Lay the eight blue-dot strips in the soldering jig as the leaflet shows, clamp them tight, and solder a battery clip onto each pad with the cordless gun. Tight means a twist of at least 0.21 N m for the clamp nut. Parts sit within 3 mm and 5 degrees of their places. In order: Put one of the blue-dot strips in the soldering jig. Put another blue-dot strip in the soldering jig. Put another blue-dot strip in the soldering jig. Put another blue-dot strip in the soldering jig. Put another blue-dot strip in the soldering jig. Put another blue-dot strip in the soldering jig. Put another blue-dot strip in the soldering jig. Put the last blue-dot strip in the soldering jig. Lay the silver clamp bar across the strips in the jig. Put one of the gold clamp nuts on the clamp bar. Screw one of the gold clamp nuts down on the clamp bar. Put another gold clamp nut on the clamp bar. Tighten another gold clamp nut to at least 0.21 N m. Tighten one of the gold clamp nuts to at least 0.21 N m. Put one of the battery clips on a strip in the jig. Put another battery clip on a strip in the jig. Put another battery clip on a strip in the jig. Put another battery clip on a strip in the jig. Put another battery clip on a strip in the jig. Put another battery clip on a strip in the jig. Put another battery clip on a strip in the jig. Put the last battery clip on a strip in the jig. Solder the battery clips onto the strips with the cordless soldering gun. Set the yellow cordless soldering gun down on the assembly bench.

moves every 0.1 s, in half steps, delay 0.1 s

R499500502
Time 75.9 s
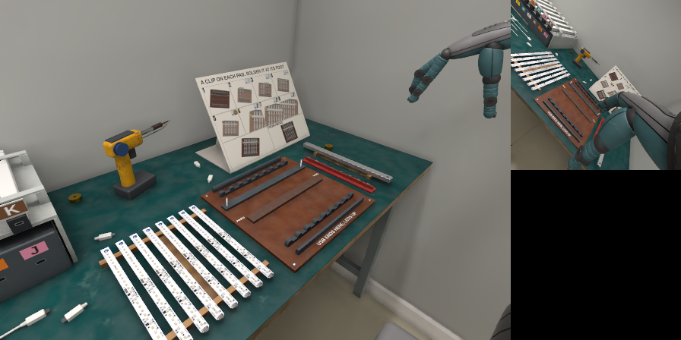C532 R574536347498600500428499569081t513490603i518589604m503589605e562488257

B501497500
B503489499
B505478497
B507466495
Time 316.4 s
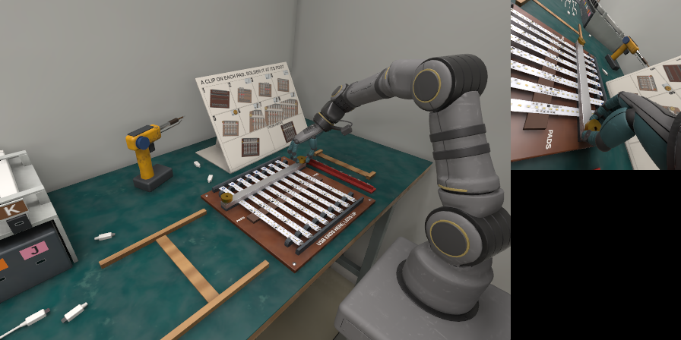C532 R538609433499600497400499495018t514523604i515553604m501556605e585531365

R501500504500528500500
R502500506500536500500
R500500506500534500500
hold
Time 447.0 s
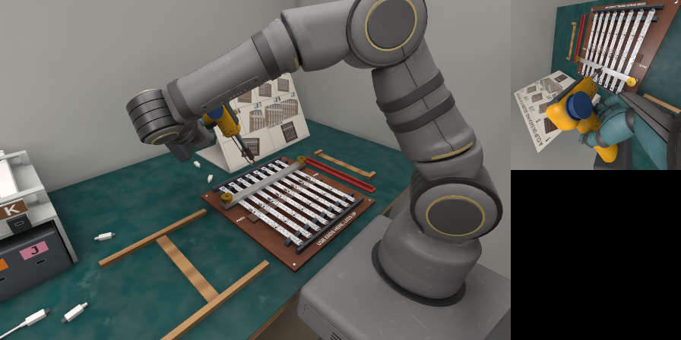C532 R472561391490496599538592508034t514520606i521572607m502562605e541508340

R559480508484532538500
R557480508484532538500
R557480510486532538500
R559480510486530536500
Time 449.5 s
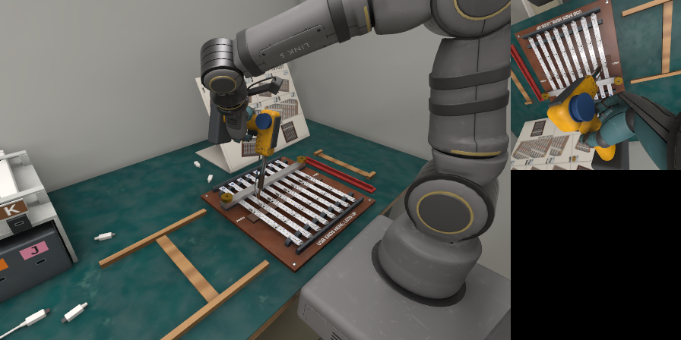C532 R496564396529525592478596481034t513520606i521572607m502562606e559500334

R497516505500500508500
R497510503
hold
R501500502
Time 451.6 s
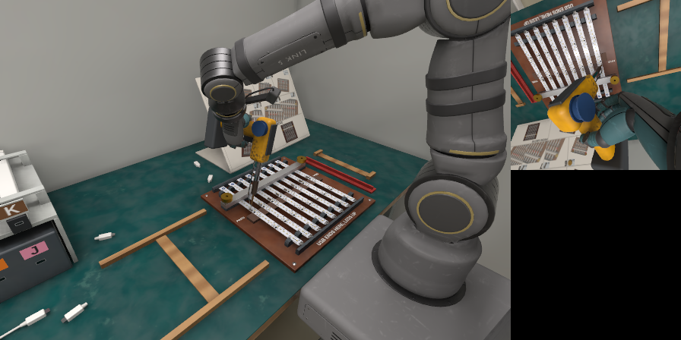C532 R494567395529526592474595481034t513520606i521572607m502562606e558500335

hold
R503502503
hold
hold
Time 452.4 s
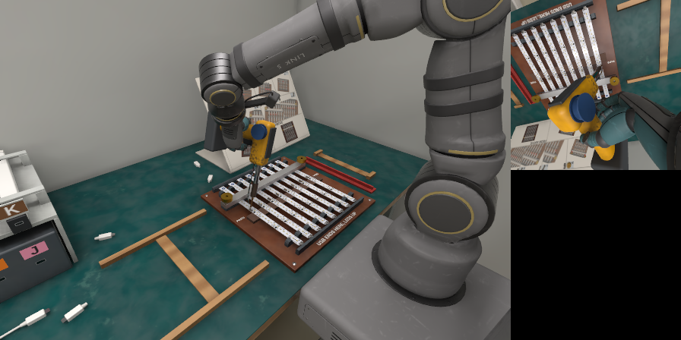C532 R494568395529526592475595481034t513520606i521572607m502562606e558500335

R503484503
R512486513
R524490524
R534494532
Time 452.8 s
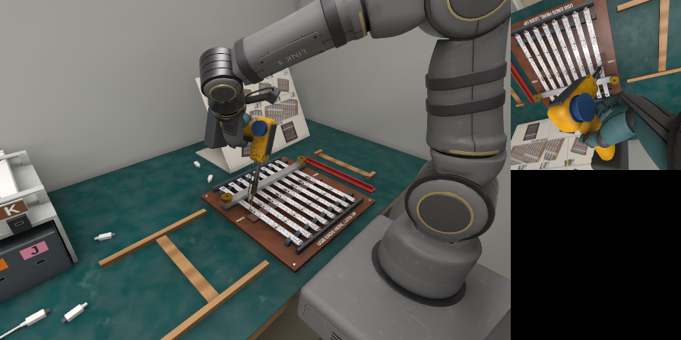C532 R495566396528526592475595481034t513520606i521572607m502562606e559500335

R540498536
R537500533
R527502527
R518502518
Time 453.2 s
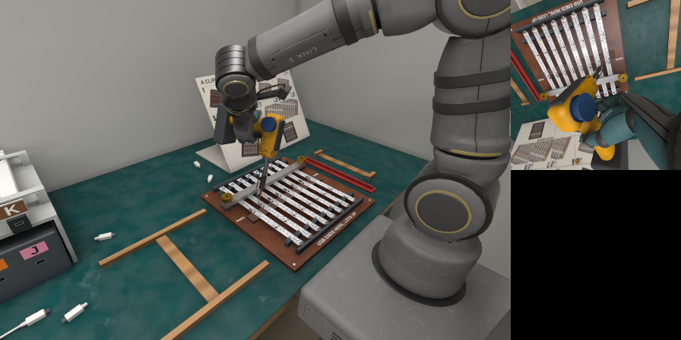C532 R501566401528526592475595481034t513520606i521572607m502562606e562499333

hold
hold
hold
hold
R500504500
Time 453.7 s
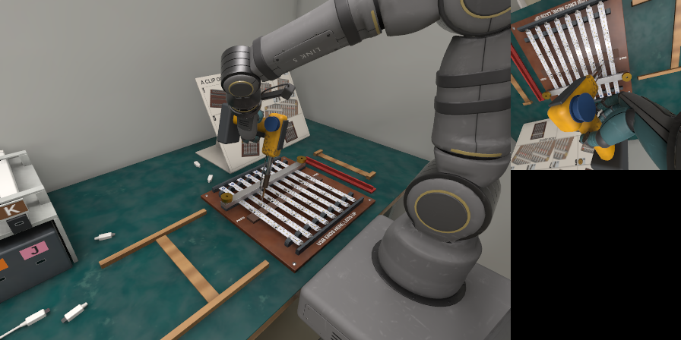C532 R502567402528526592474595481034t513520606i521572607m502562606e562499333

R500508500
R500510500
R500510500
hold
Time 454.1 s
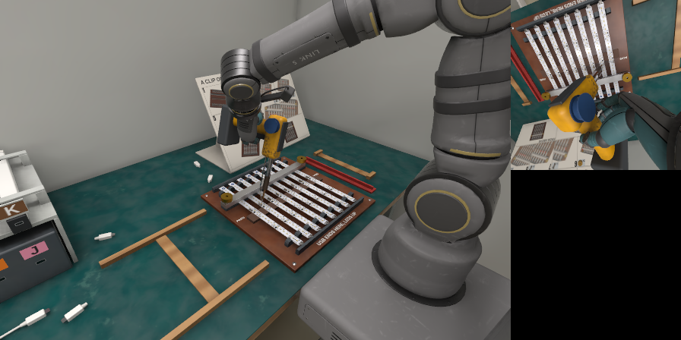C532 R502568402528526592475595481034t513520606i521572607m502562606e562499334

R500502500
R500492500
R500484500
R498482501
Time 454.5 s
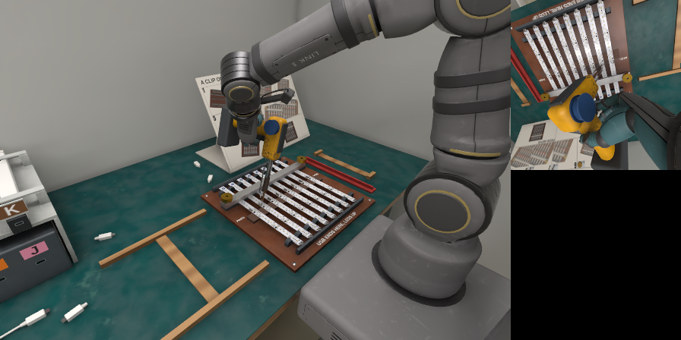C532 R502568402528526592475595481034t513520606i521572607m502562606e562499334

R497486497
R492492494
R489498491
R489506491
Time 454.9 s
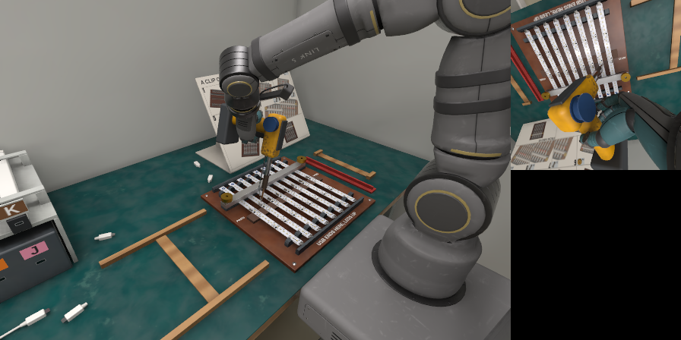C532 R501567401528526592475595481034t513520606i521572607m502562606e562499334

R492510494
R498510499
hold
R503502503
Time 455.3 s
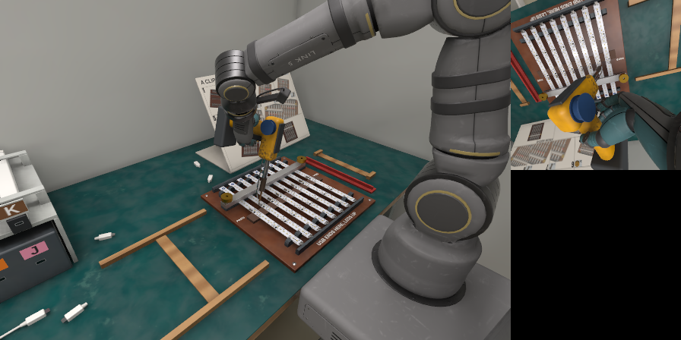C532 R500568400528526592475595481034t513520606i521572607m502562606e561499334

hold
hold
hold
R500494500
R498492499
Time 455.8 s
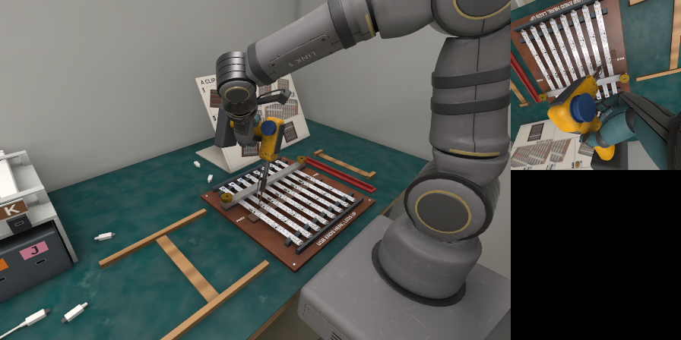C532 R500568401528526592475595481034t513520606i521572607m502562606e561499334

R498486499
R501484502
R514486512
R526492526
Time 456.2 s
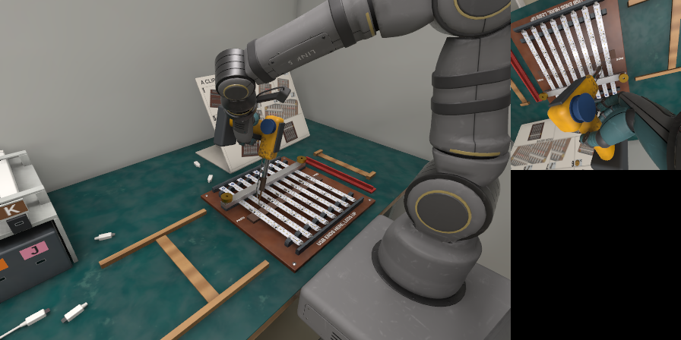C532 R500567400528526592474595481034t513520606i521572607m502562606e561499334

R537496535
R541498540
R537500535
R529502527
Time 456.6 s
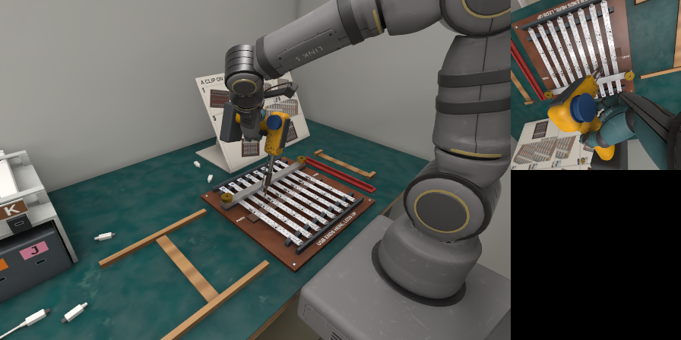C532 R505566405528526592474595481034t513520606i521572607m502562606e564498333

hold
R509500508
hold
R502498501
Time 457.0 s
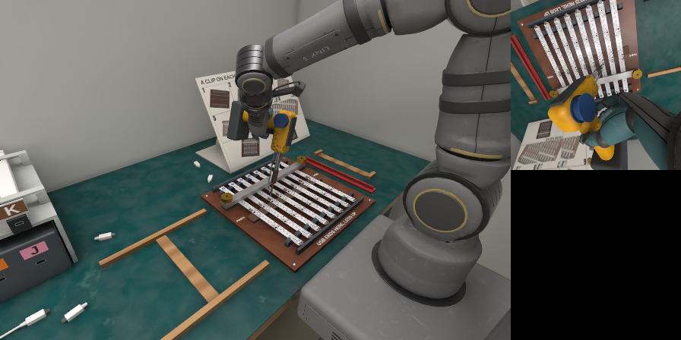C532 R508567408528526592474595481035t513520606i521572607m502562606e565498332

hold
hold
R501502502
R501506502
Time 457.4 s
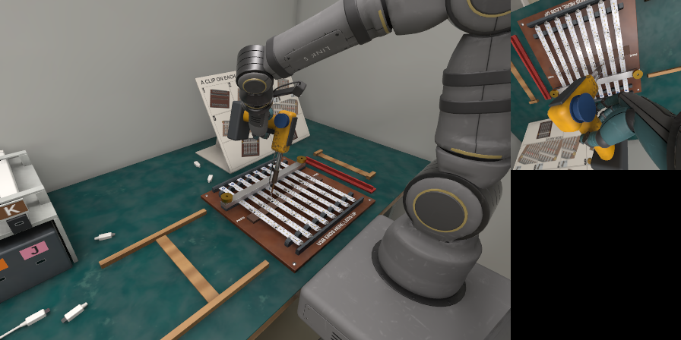C532 R508567408528526592474595481035t513520606i521572607m502562606e565498332

R500508500
R500508500
hold
hold
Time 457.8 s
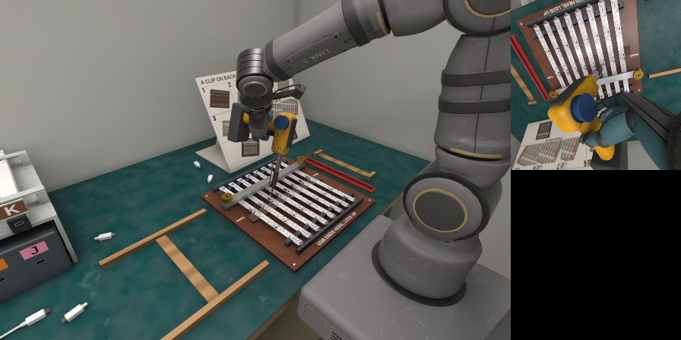C532 R508568408528526592475595481035t513520606i521572607m502562606e564498333

R502492501
R502484499
R499482498
R496484495
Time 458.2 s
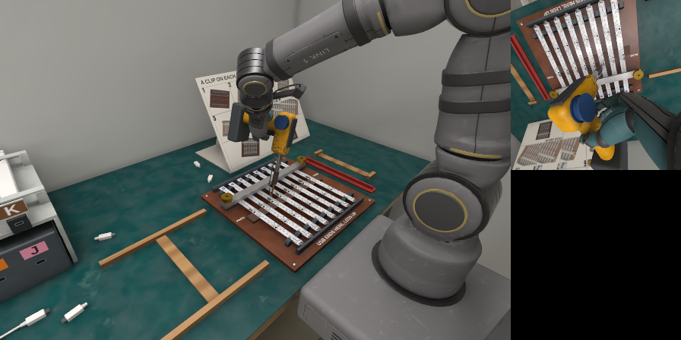C532 R508567408529526592474595481035t513520606i521572607m502562606e565498332

R491492492
R488498489
R491508490
R494512495
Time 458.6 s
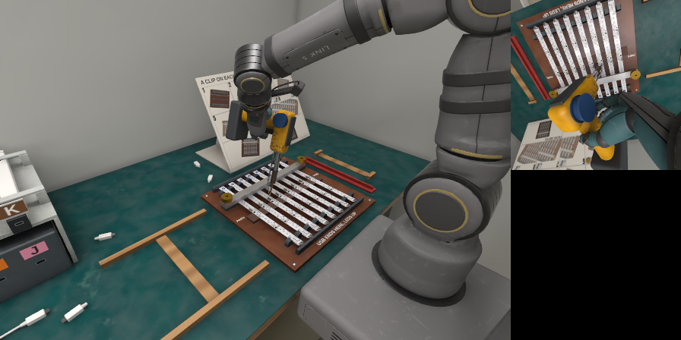C532 R506567406528526592474595481035t513520606i521572607m502562606e564498332

R500512500
hold
R503502503
hold
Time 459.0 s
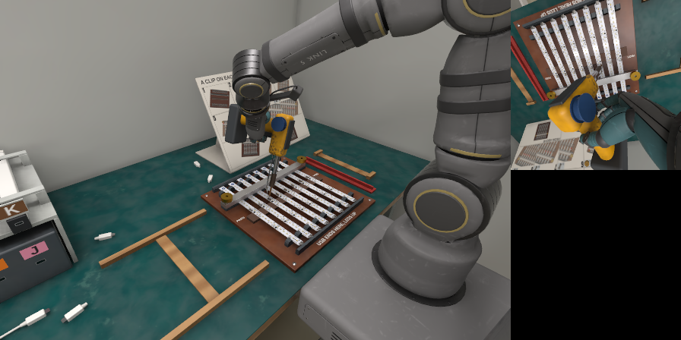C532 R506568406528526592475595481035t513520606i521572607m502562606e564498333

hold
hold
R500494500
R499490498
R499486498
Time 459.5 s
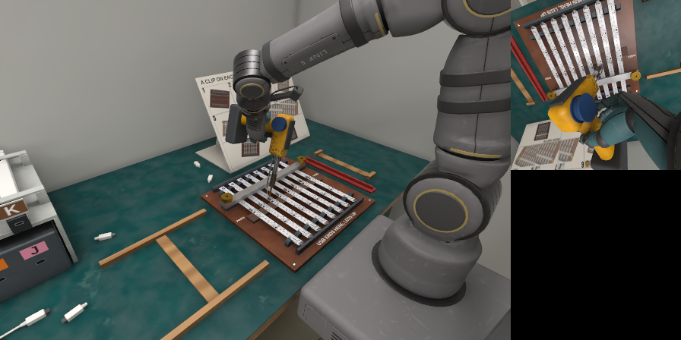C532 R506568406529526592474595481035t513520606i521572607m502562606e564498333

R502484501
R512486513
R524490524
R532494532
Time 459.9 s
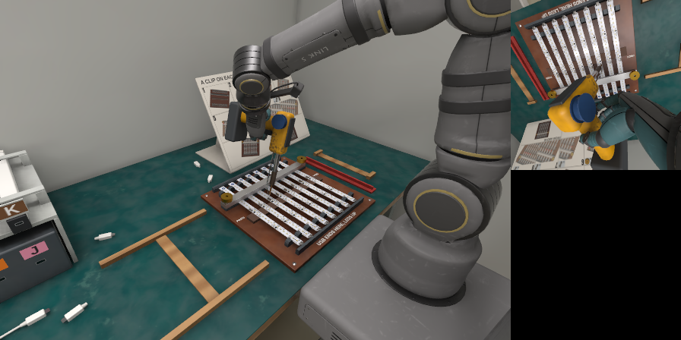C532 R507566407528526592474595481035t513520606i521572607m502562606e565498332

R536498535
R532500530
R526502524
R517502514
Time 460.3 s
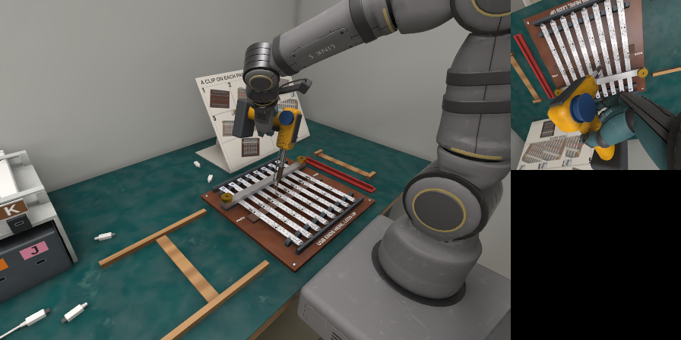C532 R512566412528526592474595481035t513520606i521572607m502562606e566498332

hold
hold
R501498502
hold
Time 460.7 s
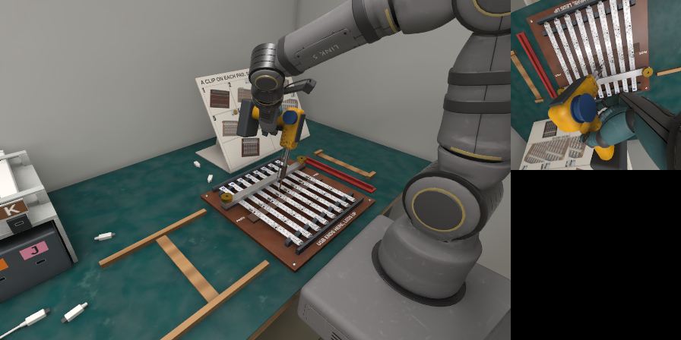C532 R514567413528526592475595481035t513520606i521572607m502562606e567498331

hold
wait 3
R498500501
hold
hold
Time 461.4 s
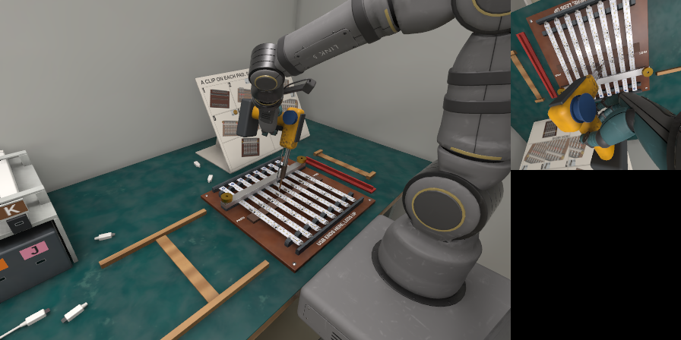C532 R513567413528526592474595481035t513520606i521572607m502562606e566498332

R501498502
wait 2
R502500501
R502504501
R502508501
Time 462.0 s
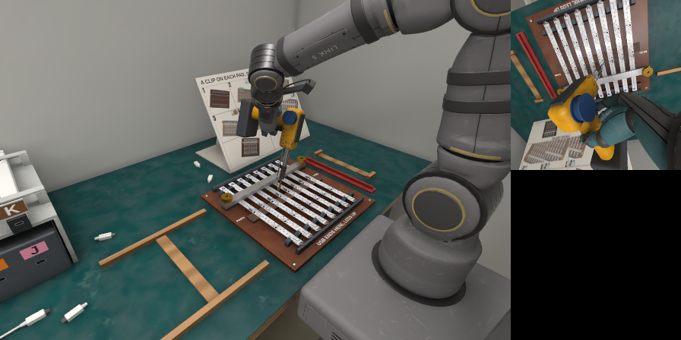C532 R513567413528526592474595481035t513520606i521572607m502562606e566498332

R501508502
hold
hold
R500492500
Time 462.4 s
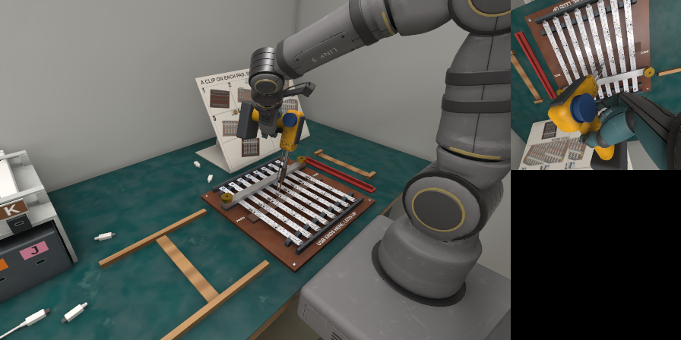C532 R513568413528526592475595481035t513520606i521572607m502562606e566498332

R500486500
R499482498
R497486497
R493492492
